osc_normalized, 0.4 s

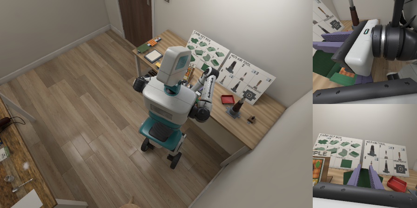R 483 -132 147, 96 -28 -8, -28 -96 0, 30. L 359 -89 57, 7 -77 -64, -100 -9 -1, 0. Base. Camera -552 -260 1365, 44 27 -85, 51 -86 -1

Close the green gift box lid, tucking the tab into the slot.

[-0.001, -0.002, 0.000, -0.004, -0.003, 0.002, 0.27, 0.000, 0.000, 0.000, 0.000, 0.000, 0.000, 1.00, 0.000, 0.000, 0.000]
